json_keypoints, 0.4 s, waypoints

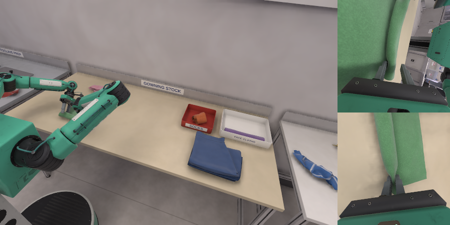R 532 -61 27, 28 20 -94, 96 -3 28, 11. L 549 131 37, -78 -17 -60, -61 2 79, 40. Base. Camera -243 -822 901, 76 17 -62, 27 -96 7
{"right": {"points": [498.5, -85.0, 139.2, 517.4, -60.9, 22.1, 547.3, -61.8, 31.0]}, "left": {"points": [642.7, 151.2, 109.4, 530.7, 131.2, 60.8, 567.2, 130.0, 13.7]}, "base": [0.0, 0.0, 0.000]}

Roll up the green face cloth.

{"right": {"points": [499.9, -85.5, 139.3, 519.8, -61.0, 22.7, 546.3, -61.8, 30.3]}, "left": {"points": [642.9, 151.0, 120.3, 525.7, 131.1, 76.5, 577.6, 129.1, 14.0]}, "base": [0.1, 0.3, 0.000]}
